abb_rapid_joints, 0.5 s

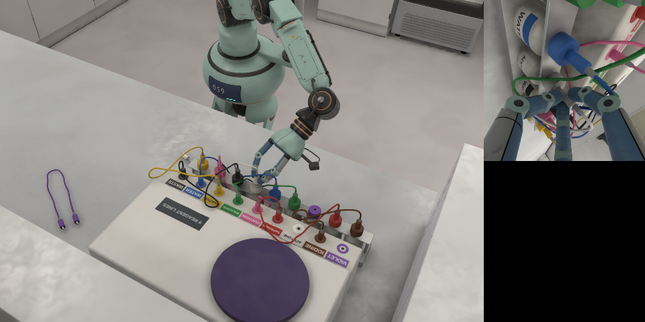R joints -51 53 61 -62 66 104, 570 418 128, 68 -35 -64, 60 -24 77, 9, tips 0 -12 146, 14 6 148, -10 4 149. Torso joints 298. Base. Camera 1342 798 1027, -62 -35 -70, -50 87 1
MoveAbsJ [-51.1,52.9,61.4,-61.7,65.9,103.7], vmax, fine, tool0;
g_MoveTo 9.2;
Set_thumb [0.0,-12.0,146.2];
Set_index [13.5,5.9,147.8];
Set_middle [-10.5,3.6,148.9];
Set_torso [298.3];
Set_base [0.0,0.0,0.0];

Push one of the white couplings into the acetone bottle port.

MoveAbsJ [-50.9,53.4,61.2,-61.8,65.7,103.8], vmax, fine, tool0;
g_MoveTo 0.0;
Set_index [4.6,2.9,143.9];
Set_middle [-1.2,3.5,145.3];
Set_base [0.0,0.1,0.0];
